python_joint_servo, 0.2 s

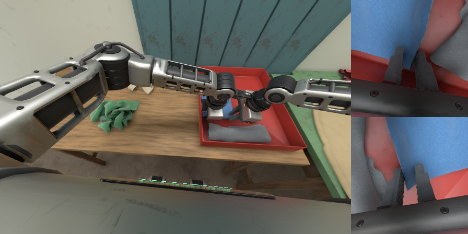R joints 85 61 -111 116 73 -53 -32, 408 -219 833, 19 20 -96, 98 1 19, 18. L joints 78 -5 -101 81 68 -74 3, 405 -119 832, 19 -7 -98, -98 -3 -19, 19. Torso joints 410. Base. Head 5 58. Camera 109 6 1268, 53 5 -85, 9 -100 0
right.servo_j([1.483, 1.068, -1.930, 2.018, 1.266, -0.932, -0.562])
right.gripper.move(0.018)
left.servo_j([1.362, -0.090, -1.768, 1.413, 1.191, -1.296, 0.045])
left.gripper.move(0.019)
torso.move(0.410)
base.move(0.000, 0.000, 0.000)
head.move(0.088, 1.011)

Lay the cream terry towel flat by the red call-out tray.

right.servo_j([1.494, 1.086, -1.926, 2.047, 1.266, -0.947, -0.555])
left.servo_j([1.373, -0.085, -1.759, 1.444, 1.194, -1.313, 0.063])
